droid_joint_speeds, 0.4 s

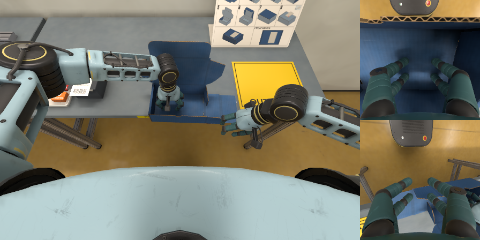R joints 14 76 -41 141 68 -65 -32, 305 -179 905, 7 34 -94, 1 94 34, 29, tips 19 -23 131, 19 22 131, -19 23 131, -19 -23 131. L joints 79 20 -108 89 79 -69 -19, 442 41 838, 1 0 -100, 3 100 0, 43, tips 18 30 131, 19 -29 131, -19 -31 132, -19 31 131. Torso joints 742. Base. Head 0 66. Camera 109 -1 1419, 41 0 -91, 0 -100 0

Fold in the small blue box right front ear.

[-0.17, -0.17, -0.17, -0.21, -0.57, 0.30, -0.01, 0.74, 0.000, 0.000, 0.000, 0.000, 0.000, 0.000, 0.000, 0.000, 0.000, 0.000, 0.000, 0.000, 0.00, 0.00, 0.00, 0.00, 0.00, 0.00, 0.00, 0.62, 0.000, 0.000, 0.000, 0.000, 0.000, 0.000, 0.000, 0.003, -0.002, 0.000, 0.000, 0.000, 0.000, 0.000, 0.000, 0.000, 0.00, 0.00]
